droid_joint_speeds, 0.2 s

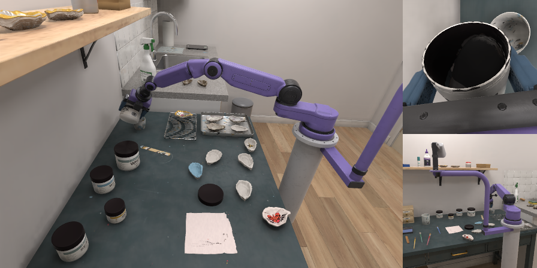R joints 21 -9 74 41 -21 29 -93, 773 -221 112, 54 -29 -79, -84 -19 -51, 88. Camera 471 735 618, -3 -84 -54, -100 0 6

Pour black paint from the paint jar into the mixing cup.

[0.05, -0.03, -0.02, 0.02, 0.18, -0.02, -0.11, 0.11]
